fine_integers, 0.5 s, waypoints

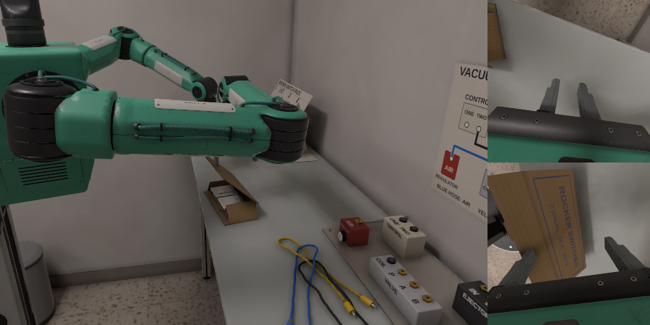R 536 21 147, 1 0 -100, 100 -9 1, 110. L 565 280 105, 14 -1 -99, 9 100 0, 29. Base. Camera 117 -922 541, 40 84 -36, 91 -42 1
53562,2114,14736,23116,21222,105,10990,56487,28025,10514,1325,29998,-93,2910,0,0,0

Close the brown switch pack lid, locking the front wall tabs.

52859,2201,13397,23068,21164,221,11000,56522,28056,10487,1324,30000,-77,2910,-3,-19,-4
